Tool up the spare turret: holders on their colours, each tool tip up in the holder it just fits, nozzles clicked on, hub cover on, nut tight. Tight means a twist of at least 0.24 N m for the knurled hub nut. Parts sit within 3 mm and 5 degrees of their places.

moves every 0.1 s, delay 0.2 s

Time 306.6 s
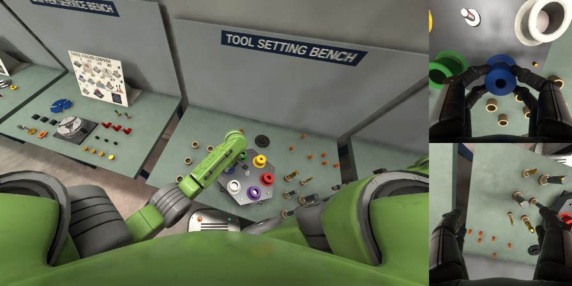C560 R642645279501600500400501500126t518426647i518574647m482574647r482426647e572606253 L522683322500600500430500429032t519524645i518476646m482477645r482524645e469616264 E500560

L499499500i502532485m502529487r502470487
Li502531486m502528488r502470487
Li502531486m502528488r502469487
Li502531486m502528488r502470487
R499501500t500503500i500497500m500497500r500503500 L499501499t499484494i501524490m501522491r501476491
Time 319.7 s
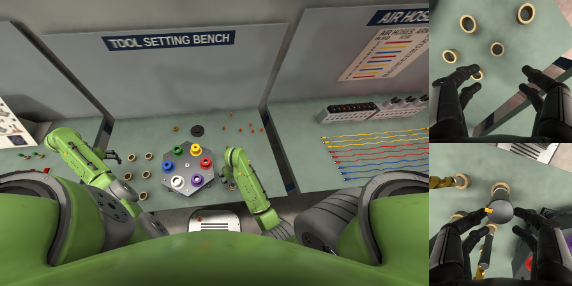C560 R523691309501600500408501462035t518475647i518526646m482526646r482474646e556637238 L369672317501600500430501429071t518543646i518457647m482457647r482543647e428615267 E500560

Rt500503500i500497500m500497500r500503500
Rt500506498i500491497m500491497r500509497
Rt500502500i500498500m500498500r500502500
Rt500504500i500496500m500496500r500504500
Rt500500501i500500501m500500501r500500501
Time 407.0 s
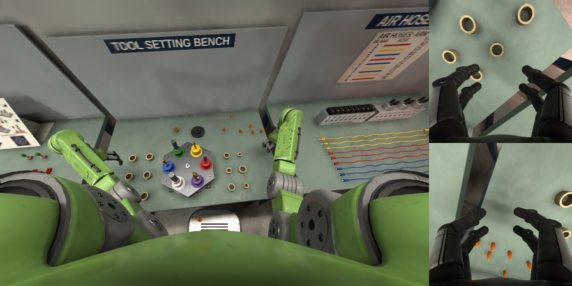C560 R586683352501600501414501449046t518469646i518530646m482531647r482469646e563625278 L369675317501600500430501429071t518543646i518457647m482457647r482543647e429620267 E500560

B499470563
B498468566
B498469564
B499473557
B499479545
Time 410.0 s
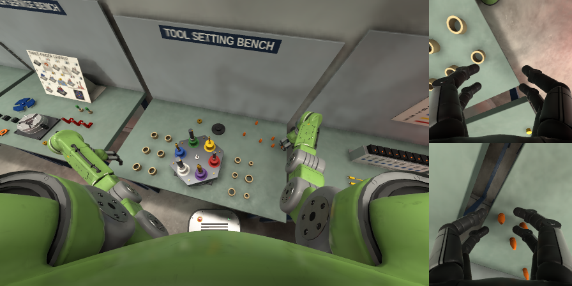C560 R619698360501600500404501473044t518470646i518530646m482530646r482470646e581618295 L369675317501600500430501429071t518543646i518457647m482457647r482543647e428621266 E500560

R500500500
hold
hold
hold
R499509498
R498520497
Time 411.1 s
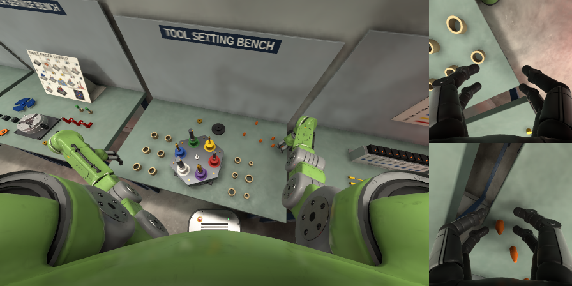C560 R618708360501600500404501473044t518470646i518530646m482530646r482470646e582619297 L369675317501600500430501429071t518543646i518457647m482457647r482543647e428621266 E500560

hold
hold
R500501499t500502500i500498500m500498500r500503500
R501502499t500508500i500492500m500492500r500508500
R501501499t500511500i500488500m500488500r500512500
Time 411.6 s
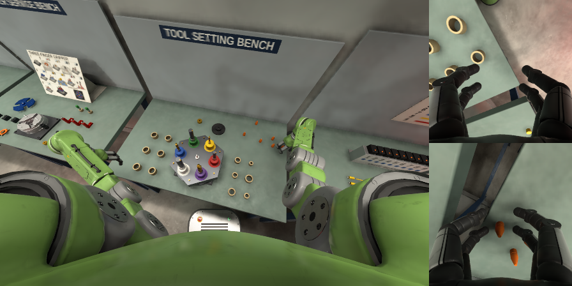C560 R618708360501600500404501473044t518470646i518530646m482530646r482470646e582619297 L369675317501600500430501429071t518543646i518457647m482457647r482543647e428621266 E500560

Rt500511500i500488500m500488500r500512500
Rt500511500i500488500m500488500r500512500
Rt500502500i500497499m500497499r500504499
Rt500510496i500485494m500485494r500515494
Rt500516492i500476488m500475487r500526487
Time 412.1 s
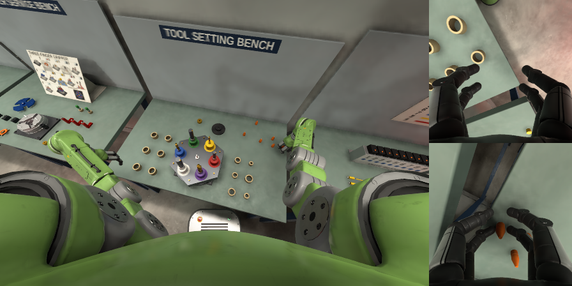C560 R618709360501600500404501473018t518483646i518517647m482517647r482483647e582618297 L369675317500600500430501429071t518543646i518457647m482457647r482543647e428621266 E500560

Rt500522489i500470483m500467482r500533482
Rt500515492i500479488r500532482
hold
R500499498
hold
hold
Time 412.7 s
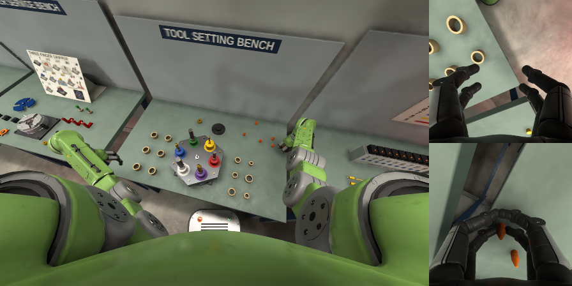C560 R618709360501600500404501473000t518493643i518503641m482514645r482487645e582618297 L369675317501600500430501429071t518543646i518457647m482457647r482543647e428621266 E500560

hold
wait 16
R497491498t500511494i500484491m500472485r500528485
R491483496500499500500
R479480490500497500500t500513493i500482489m500469483r500530483
R466480484500496500500i500481489r500531483
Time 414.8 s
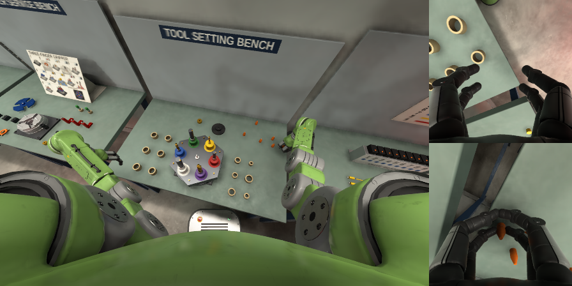C560 R616705359501600500404501472000t518493643i518503641m482514645r482487645e580620294 L368675317500600500430500429071t518543646i518457647m482457647r482543647e428621266 E500560

R457482481500495501500r500531482
R454485479500494501500t500514492
R452487477499493501500
R451488477499493501500
R451490477499493501500
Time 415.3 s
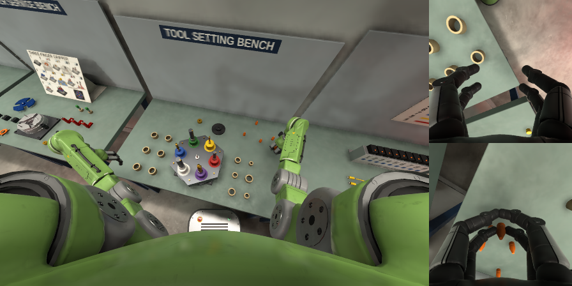C560 R595696350501600501407501463000t518493643i518503641m482514645r482487645e565629277 L369675317501600500430501429071t518543646i518457647m482457647r482543647e428621267 E500560

R452492477499493500500
R452492477499493501500
R451491477500494501500
R450491478500494501500
R450492478499493501500
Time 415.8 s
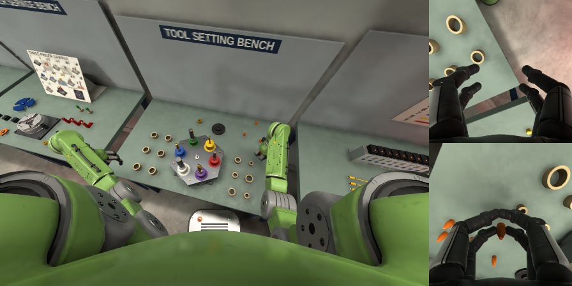C560 R568691338501600501412502452000t518493643i518503641m482514645r482487645e555633261 L369675317501600500430501429071t518543646i518457647m482457647r482543647e428621267 E500560

R451493479499493501500
R452493480499493501500
R452492479500493501500
R452492478500494501500e499496487
R452492477499494501500
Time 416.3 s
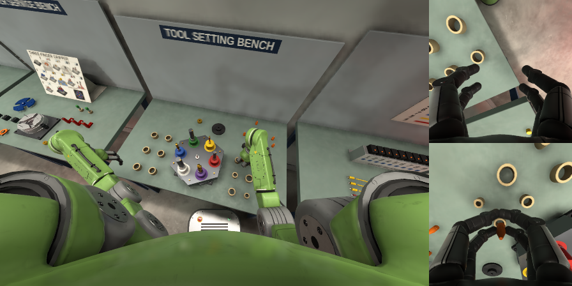C560 R541686327502600501419502441000t518493643i518503641m482514645r482487645e552633250 L369675317501600500430501429071t518543646i518457647m482457647r482543647e428621267 E500560

R452492477499493501500
R452493477500493501500
R453493478500494502500
R459495480499494502500
R467498484499495501500
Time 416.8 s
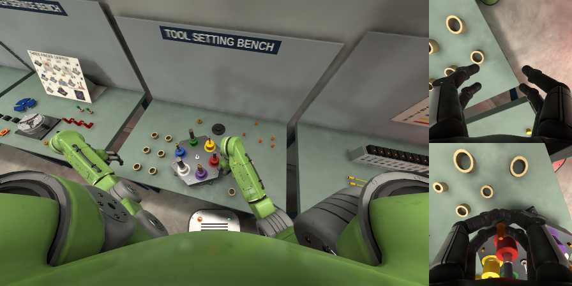C560 R515683315501600501427502432000t518493643i518503641m482514645r482487645e552632247 L369676317501600500430501429071t518543646i518457647m482457647r482543647e428621267 E500560

R480506490
R492513495500499501500
R498510498
hold
hold
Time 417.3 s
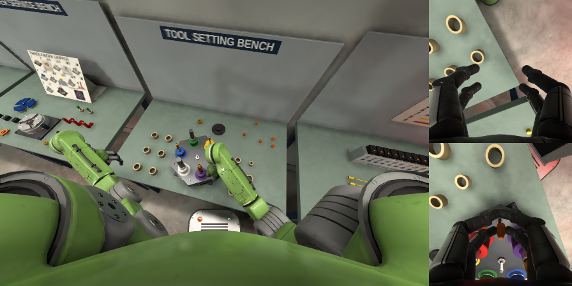C560 R505686310501600501430501429000t518493643i518503641m482514645r482487645e551633248 L369676317501600500430501429071t518543646i518457647m482457647r482543647e428621267 E500560

hold
R501500499
hold
R502500499
hold
R502500499
hold
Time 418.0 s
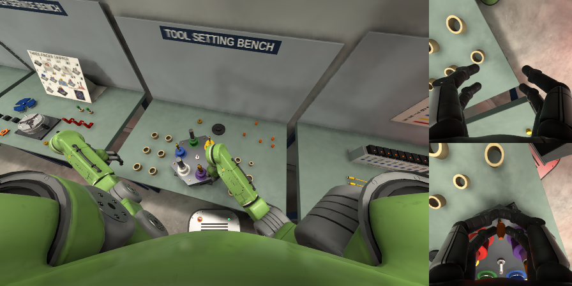C560 R505687310500600501430501429000t518493643i518503641m482514645r482487645e551634248 L369676317501600500430501429071t518543646i518457647m482457647r482543647e428621267 E500560

R501500499
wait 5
R501500499
R502502500
R502504501
R500506501
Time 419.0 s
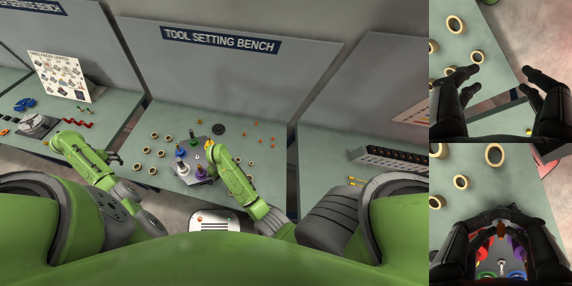C560 R505687310500600501430501429000t518493643i518503641m482514645r482487645e551634248 L369676317501600500430501429071t518543646i518457647m482457647r482543647e428621267 E500560

R499506501
R499503501
hold
hold
hold
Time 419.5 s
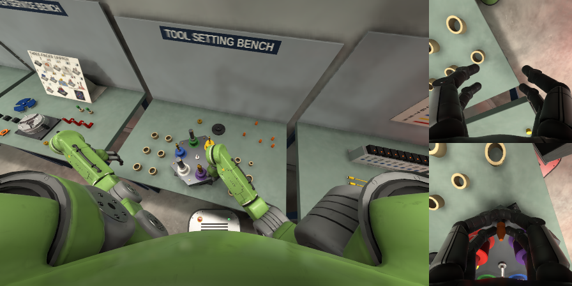C560 R505689312501600501430501429000t518493643i518503641m482514645r482487645e550635249 L369676318501600500430501429071t518543646i518457647m482457647r482543647e428621267 E500560

hold
R501505499
R501509499
R501511499
R501512499r500530483
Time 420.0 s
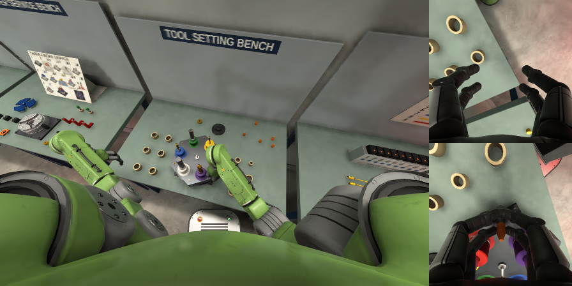C560 R505690312500600501430501429000t518493643i518503641m482514645r482487645e550635249 L369676318501600500430501429071t518543646i518457647m482457647r482543647e428621267 E500560

R501511499r500530484
hold
R500501500
R500497500
R500497500
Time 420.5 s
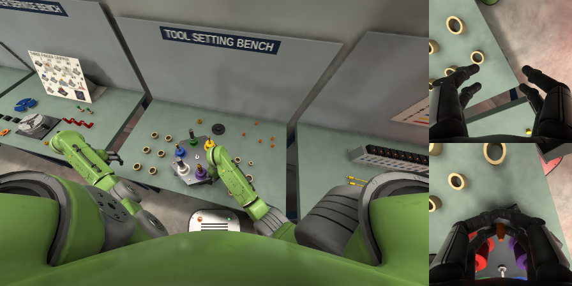C560 R505692312500600502430501429000t518493643i518503641m482514644r482487644e551635249 L369676318501600500430501429071t518543646i518457647m482457647r482543647e428621268 E500560

R500497500m500469483r500531483
hold
hold
hold
hold
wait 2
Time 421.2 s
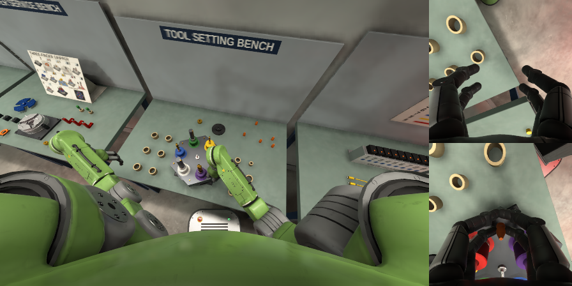C560 R505691311501600500430501429000t518493643i518503641m482514645r482486645e551635248 L369676317501600500430501429071t518543646i518457647m482457647r482543647e428621267 E500560

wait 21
R500499500
Rt500508496i500488493m500476488r500524488
R501498500t500493501i500507501m500495497r500505497
R501495500t500480503i500523505m500512501r500487501
R502483501t500478504i500526506m500516502r500483502
R505472502500501500500i500521504m500517502r500482502
R518472506500505500500m500510501r500491501
R531477513500510500500m500503500
